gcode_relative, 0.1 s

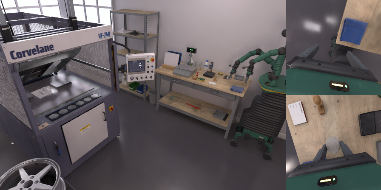R 581 -66 99, 21 0 -98, 0 -100 0, 52. L 329 204 223, 0 0 -100, 0 -100 0, 110. Base. Camera 164 2800 1276, 50 -70 -50, -81 -58 0

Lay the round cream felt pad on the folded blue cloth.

T1 G91 G1 X-12.6 Y10.6 Z0.7 A0.0 B0.2 C0.0 S47.8
